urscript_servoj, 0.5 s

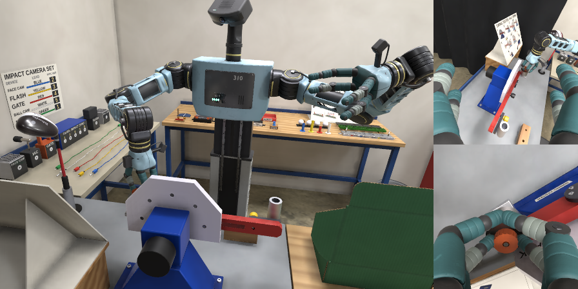R joints 70 32 -68 80 71 -98 -18, 544 -170 1049, 0 -1 -100, 47 88 -1, 0, tips 19 -8 126, 19 2 124, -19 20 130, -19 -20 131. L joints 65 64 -27 79 129 -81 54, 542 304 1379, 39 -87 -30, -87 -45 20, 112, tips 18 66 131, 19 -66 131, -19 -66 131, -19 66 131. Torso joints 822. Base. Camera 1203 191 1513, -90 -19 -39, -22 97 4
servoj([1.2242, 0.5589, -1.1819, 1.4046, 1.2405, -1.7143, -0.3182]) # right
rq_move(255) # right
set_thumb([0.019, -0.008, 0.126]) # right
set_index([0.019, 0.002, 0.124]) # right
set_middle([-0.019, 0.020, 0.130]) # right
set_ring([-0.019, -0.020, 0.131]) # right
servoj([1.1329, 1.1201, -0.4758, 1.3800, 2.2479, -1.4073, 0.9396]) # left
rq_move(0) # left
set_thumb([0.018, 0.066, 0.131]) # left
set_index([0.019, -0.066, 0.131]) # left
set_middle([-0.019, -0.066, 0.131]) # left
set_ring([-0.019, 0.066, 0.131]) # left
set_torso([0.822])
set_base([0.000, 0.000, 0.0000])

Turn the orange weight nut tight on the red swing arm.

servoj([1.2570, 0.6086, -1.2345, 1.4219, 1.2924, -1.6778, -0.9726]) # right
rq_move(179) # right
set_thumb([0.019, -0.025, 0.131]) # right
set_index([0.019, 0.025, 0.131]) # right
set_middle([-0.019, 0.026, 0.131]) # right
set_ring([-0.019, -0.026, 0.132]) # right
servoj([1.1316, 1.1194, -0.4760, 1.3801, 2.2480, -1.4057, 0.9389]) # left
set_index([0.019, -0.066, 0.130]) # left
set_middle([-0.019, -0.067, 0.131]) # left
set_base([0.000, 0.000, 0.0005])
